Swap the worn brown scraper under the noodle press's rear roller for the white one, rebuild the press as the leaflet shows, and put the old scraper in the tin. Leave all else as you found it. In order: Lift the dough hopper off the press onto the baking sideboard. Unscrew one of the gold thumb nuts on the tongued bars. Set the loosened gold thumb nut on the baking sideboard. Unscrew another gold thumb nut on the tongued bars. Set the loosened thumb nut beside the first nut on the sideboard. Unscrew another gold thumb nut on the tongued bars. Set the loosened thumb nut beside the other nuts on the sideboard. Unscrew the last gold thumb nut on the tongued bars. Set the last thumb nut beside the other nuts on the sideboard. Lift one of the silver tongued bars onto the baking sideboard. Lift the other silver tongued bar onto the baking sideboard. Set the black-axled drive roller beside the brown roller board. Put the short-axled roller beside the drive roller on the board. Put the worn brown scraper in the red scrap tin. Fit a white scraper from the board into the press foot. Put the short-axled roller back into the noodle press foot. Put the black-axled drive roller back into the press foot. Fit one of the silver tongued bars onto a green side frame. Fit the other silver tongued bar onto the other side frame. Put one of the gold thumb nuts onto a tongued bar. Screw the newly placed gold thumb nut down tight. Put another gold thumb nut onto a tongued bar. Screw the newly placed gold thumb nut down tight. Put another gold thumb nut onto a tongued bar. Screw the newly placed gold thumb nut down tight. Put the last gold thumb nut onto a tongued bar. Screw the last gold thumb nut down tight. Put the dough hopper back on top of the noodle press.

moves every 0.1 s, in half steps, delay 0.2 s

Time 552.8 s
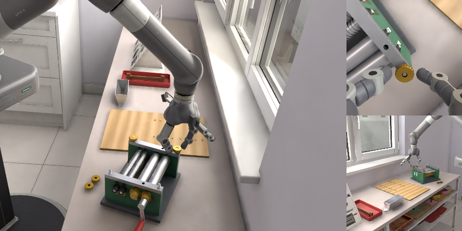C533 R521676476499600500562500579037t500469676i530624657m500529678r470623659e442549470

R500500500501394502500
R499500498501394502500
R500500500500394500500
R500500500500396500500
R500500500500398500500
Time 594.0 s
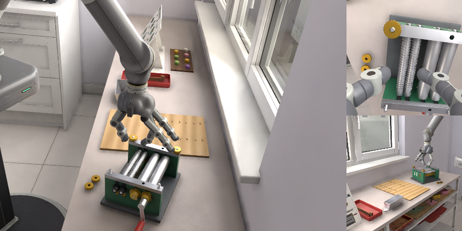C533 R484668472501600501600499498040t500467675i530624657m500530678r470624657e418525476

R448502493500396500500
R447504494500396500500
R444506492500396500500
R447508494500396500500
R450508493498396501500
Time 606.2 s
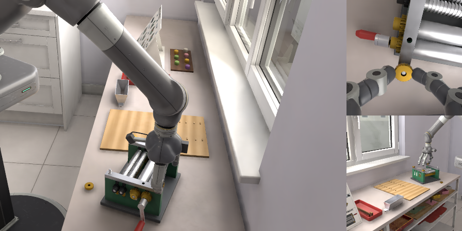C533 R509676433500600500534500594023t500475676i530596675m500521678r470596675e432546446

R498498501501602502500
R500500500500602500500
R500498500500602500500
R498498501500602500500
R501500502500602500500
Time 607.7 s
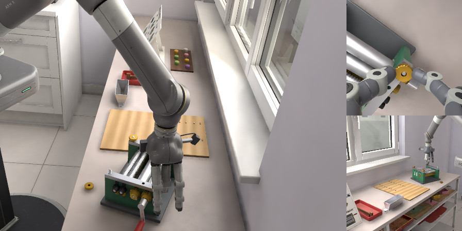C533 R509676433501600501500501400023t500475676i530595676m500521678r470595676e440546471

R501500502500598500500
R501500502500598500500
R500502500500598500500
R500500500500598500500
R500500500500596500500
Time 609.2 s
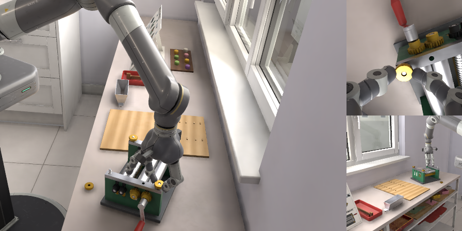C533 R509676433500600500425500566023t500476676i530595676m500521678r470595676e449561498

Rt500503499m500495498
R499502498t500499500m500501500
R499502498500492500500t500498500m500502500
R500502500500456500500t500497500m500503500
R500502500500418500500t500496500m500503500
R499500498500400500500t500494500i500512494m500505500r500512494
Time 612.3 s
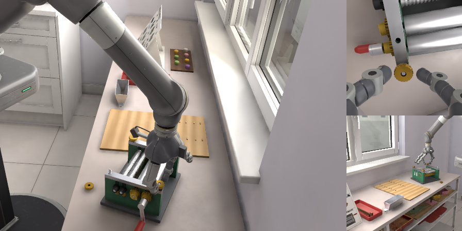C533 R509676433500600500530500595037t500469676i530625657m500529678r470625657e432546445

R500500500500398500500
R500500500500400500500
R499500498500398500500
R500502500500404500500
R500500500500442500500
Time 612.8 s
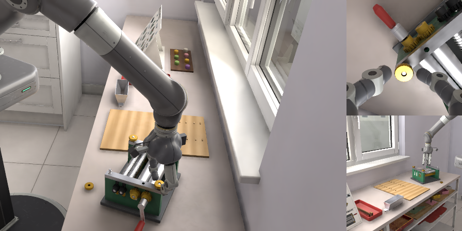C533 R509676433500600499436500577037t500469676i530625657m500529678r470625657e429549437

hold
R500500500
hold
Rt500504500m500496500
Rt500505500m500495500
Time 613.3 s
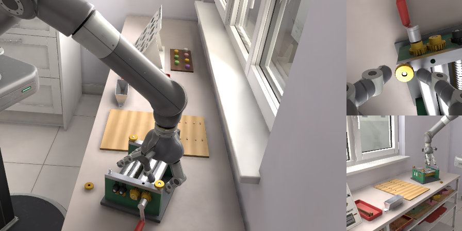C533 R509676432500600499419500559037t500469676i530625657m500529678r470625657e428549435

Rt500505500m500495500
Rt500505500m500495500
Rt500505500m500495500
Rt500505500m500499500
Rt500502499m500496498
Rt500505498i500495505m500489496r500495505
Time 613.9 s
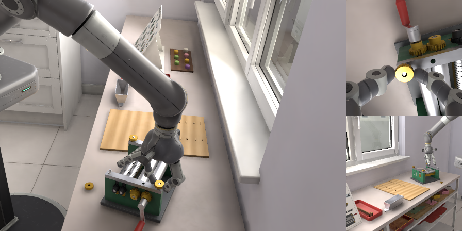C533 R509676432500600499419500559025t500475676i530625657m500524679r470625657e428549435

Rt500509497i500493506m500483494r500493506
Rt500510496i500493506m500483494r500493506
Ri500490508r500490508
Rt500510496i500493505r500493505
Rt500510497i500495503r500495503
Rm500483494
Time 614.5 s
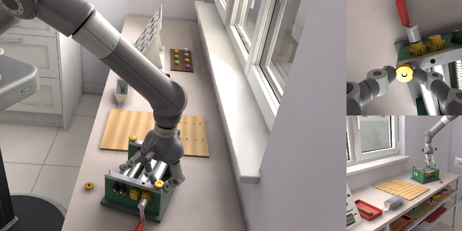C533 R509676433500600499419500559023t500476675i530613667m500522678r470613667e428549435

hold
R500498500500506500500i500503498r500503498
R500498500500544500500
R500500500500584500500
R500498500500600500500
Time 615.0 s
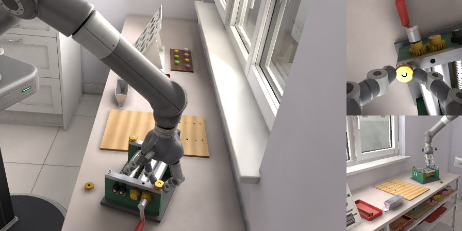C533 R509676433500600499423500564023t500476676i530603673m500522678r470603673e429549436

R500498500500602500500
R500500500500602500500
R500498500500602500500
R500498500500602500500
R500500500500602500500
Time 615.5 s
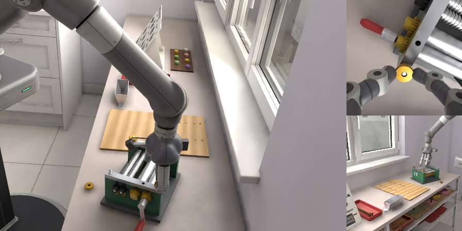C533 R508676433499600500519500598023t500476676i530604673m500522678r470604673e431546444

R501500502500602500500
R501498502500602500500
R500498500500602500500
R500500500500602500500
R500498500500602500500
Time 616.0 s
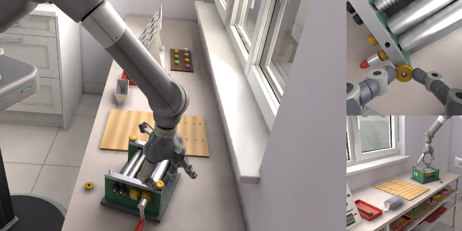C533 R508676433500600501588500547023t500476676i530604673m500521678r470604673e434545453

R500498500500602500500e514500542
R501498502500602500500
R501498502500598500500
R500500500500574500500
R500500500500552500500
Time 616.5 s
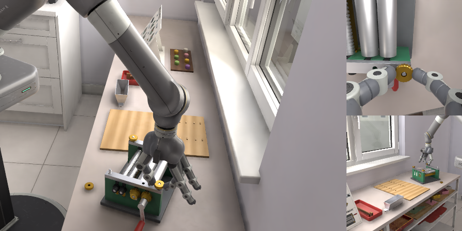C533 R509676434500600501587500452023t500476676i530604673m500521678r470604673e438545463

R500500500500562500500
R500500500500584500500t500511496m500485495
R501500502500596500500
R502500501500598500500
R502500499500598500500
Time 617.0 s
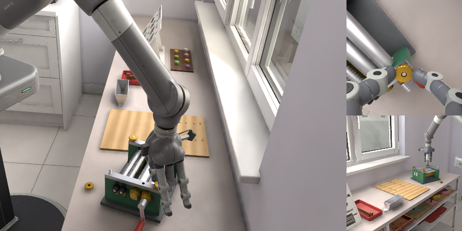C533 R509676434501600501534500406023t500476676i530604673m500522678r470604673e440546470

R500500500500598500500
R500500500498596501500
R502500499498598501500
R502500499500598500500
R500500500500596500500
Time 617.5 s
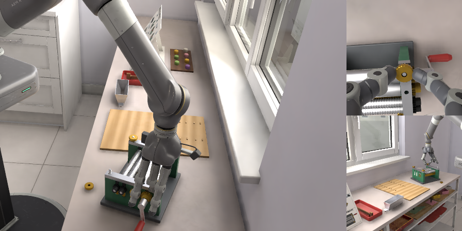C533 R510676433501600499443500418023t500476675i530604673m500522678r470604673e444550481

R500500500500596500500
R500500500500598500500
R500500500500598500500
R500502500500598500500
R500500500500598500500
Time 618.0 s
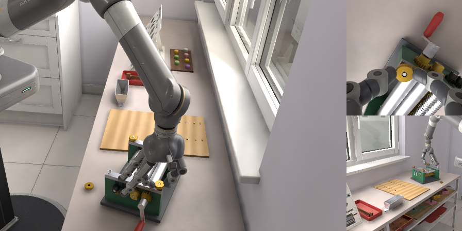C533 R509676433500600500400500499022t500476675i530604673m500522678r470604673e447556491

R500500500500590500500
R500500500498554501500
R500500500498518501500
hold
hold
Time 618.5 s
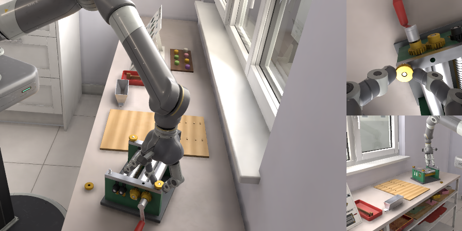C533 R509676433499600499425500566022t500476675i530604673m500522678r470604673e450562498

R498498501t500507498i500503498m500488496r500503498
Rt500503499i500501499m500496499r500501499
Rt500499500i500501500m500501500r500501500
R498498501502492499500t500498500m500502500
R498498501502456499500t500497500i500502499m500503500r500502499
R499500498500418500500t500496500m500504500
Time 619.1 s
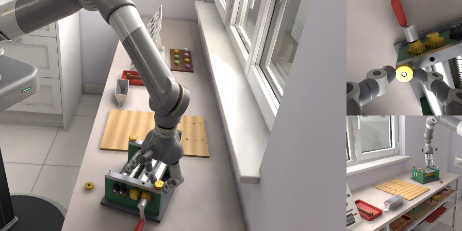C533 R509676433500600500420500560027t500474676i530604673m500524678r470604673e449561497

R500500500499400498500t500495500i500510493m500505500r500510493
R500500500499396498500i500510493r500510493
R500498500500398500500t500498500i500515488r500515488
R500498500500398500500i500510492r500510492
R500498500500398500500i500510492r500510492
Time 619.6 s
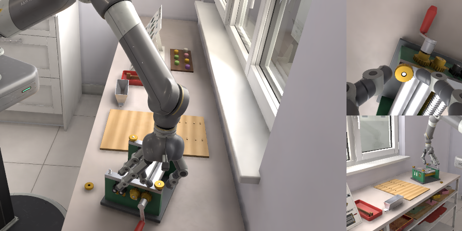C533 R509676433500600499405500468037t500469676i530616664m500529678r470616664e446553488

R499500498500398500500
R499500498500398500500i500504497r500504497
R500500500500400500500
R501498502500400500500
R498498501500398500500i500501499r500501499
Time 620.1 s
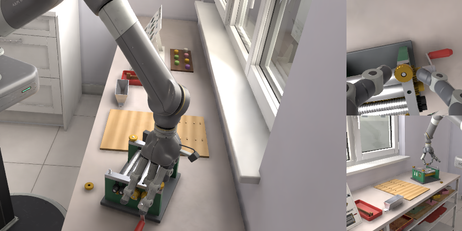C533 R510676434501600500475500403037t500469676i530624658m500529678r470624658e442548477

R498498501502398499500
R500500500502398499500
R499500498500400500500i500502498r500502498
R500500500500400500500
R500500500500398500500
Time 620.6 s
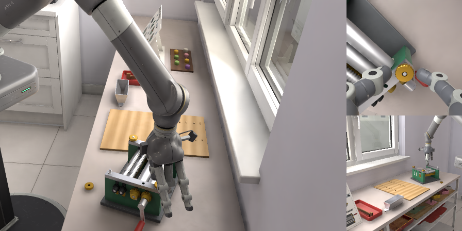C533 R509676434501600501568500426037t500469676i530623659m500529678r470623658e438545466

R499500498500398500500
R500500500500400500500
R500500500500398500500
R498500501500398500500
R499500498500398500500
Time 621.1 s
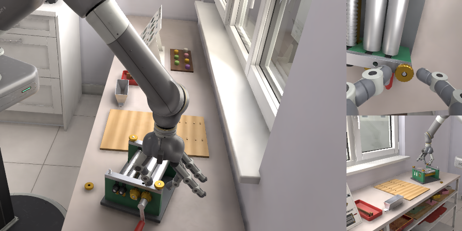C533 R508676434500600501600500507037t500469676i530623659m500529678r470623659e435545456

R500500500500398500500
R500500500500398500500
R500500500500400500500
R500498500500400500500
R500500500500398500500
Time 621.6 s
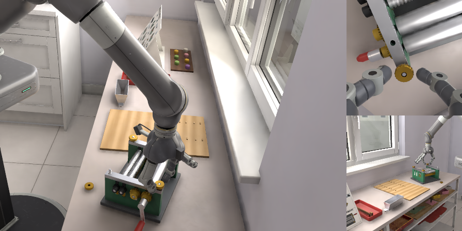C533 R508676433500600500548500587037t500469676i530623659m500529678r470623659e432546447

R500500500500398500500
R500500500500398500500
R500500500500398500500
R500500500500398500500
R500500500500406500500
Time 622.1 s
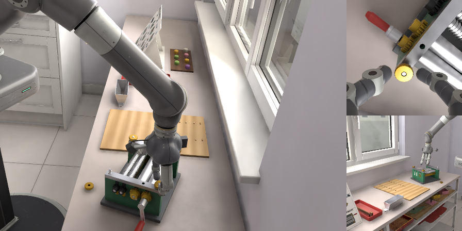C533 R509676433500600500453500588037t500469676i530623659m500529678r470623659e429548438

R500500500500444500500
R500500500500482500500
hold
hold
Rt500505500i500502498m500495500r500502498
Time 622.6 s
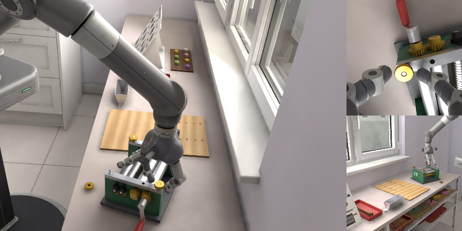C533 R509676432500600499419500558037t500469676i530623659m500529678r470623659e428550435

hold
Rt500505500m500495500
Rt500505500m500494500
Rt500505500m500495500
Rt500501500m500498500
Rt500504498i500502498m500493497r500501499
Rt500508497i500498502m500487495r500498502
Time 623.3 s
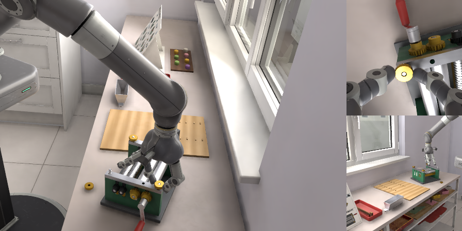C533 R509676433500600499419500559025t500475676i530621660m500522678r470621660e428550435

Rt500511496i500494505m500483493r500494505
Ri500491507m500484494r500492506
Rt500511496i500491506m500484494r500491506
Ri500494504r500494504
Ri500498501r500498501
R500498500500506500500i500501499r500502499
R500498500500544500500
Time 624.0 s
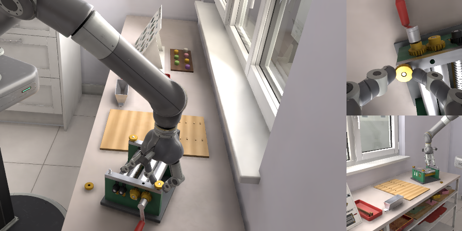C533 R509676433500600499419500559023t500476675i530606672m500522678r470606672e428550435

R500498500500584500500
R500498500500600500500
R500498500500602500500
R500498500500602500500
R500498500500602500500
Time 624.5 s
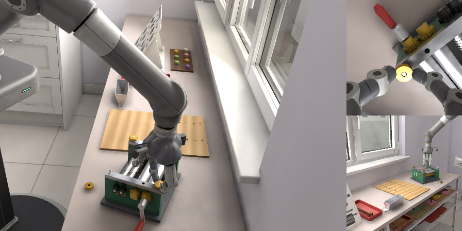C533 R509676433499600500469500595023t500476675i530602674m500522678r470608671e430547440

R500498500500602500500
R500498500500602500500
R500498500500602500500
R500500500500602500500e515494541
R500500500500602500500
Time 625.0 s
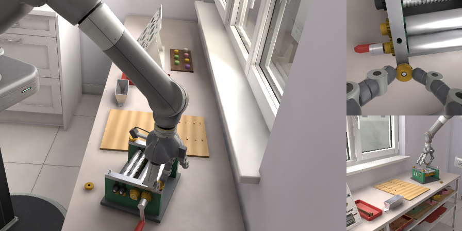C533 R508676433500600501563500578023t500476675i530602674m500522678r470608671e433545449

R500498500500602500500
R500500500501602502500
R500500500501602502500
R500498500500602500500
R499498498500598500500
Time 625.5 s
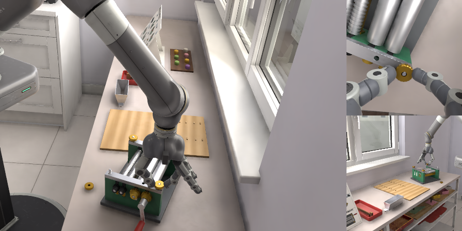C533 R509676434500600501599500489023t500476675i530602674m500522678r470608671e437545459

R500500500500574500500
R500500500498552501500
R500500500498564501500
R500500500500586500500
R498500501500594500500
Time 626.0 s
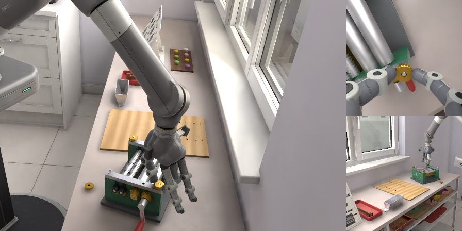C533 R509676434500600501565500424023t500476675i530602674m500522678r470608671e439546467

R498500501500596500500
R500500500500598500500
R500500500500598500500
R498500501500598500500
R498500501500598500500
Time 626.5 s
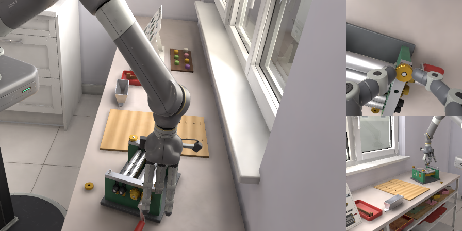C533 R510676433501600500468501405022t500476675i530602674m500522678r470608671e442548476

R500500500500598500500
R500500500498596501500
R498500501498596501500
R500500500500598500500
R500500500500598500500
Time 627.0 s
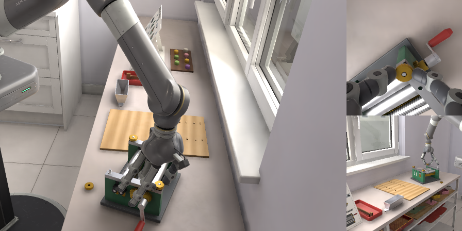C533 R509676433501600499408500462022t500476675i530602674m500522678r470608671e446553487

R500500500500596500500
R500500500500596500500
R500500500500590500500
R500500500500556500500
R500500500500518500500
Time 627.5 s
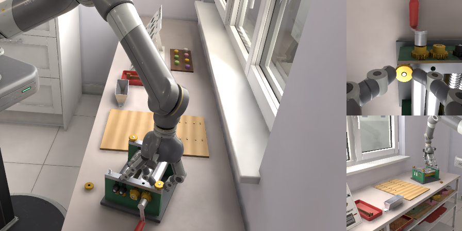C533 R509676432500600499419501559022t500476675i530602674m500522678r470608671e449560497

hold
hold
Rt500505499i500503498m500492498r500500499
R502502499501500502500t500501500i500501500m500499500
Rt500498500m500501500
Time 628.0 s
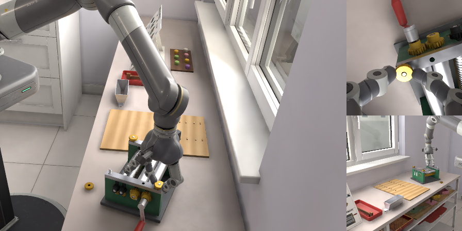C533 R509676432500600500424500565023t500476675i530602674m500522678r470606672e449561498

R500502500500494500500t500497500m500502500r500503498
R500500500500456500500t500496500m500503500
R500500500500416500500t500495500i500506496m500505500r500507495
R500500500500400500500t500495500i500513491r500514490
R499498498500398500500t500497500r500513491
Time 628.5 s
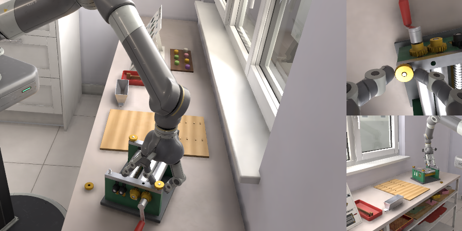C533 R509677433500600499407500537031t500472676i530604673m500526678r470603673e448558494

R500498500500398500500i500512491r500519486
R500500500500398500500i500511491r500513489
R498500501502398499500
R500498500502398499500i500506495
R500498500500398500500r500505496
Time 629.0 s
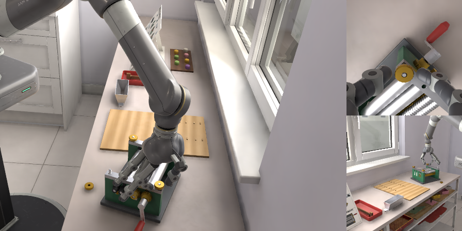C533 R510677433500600499419500442037t500469676i530621660m500529678r470618663e445551483

R500500500500398500500
R500500500502398499500
R500500500502398499500r500504496
R498500501500398500500
R500498500500400500500r500502498
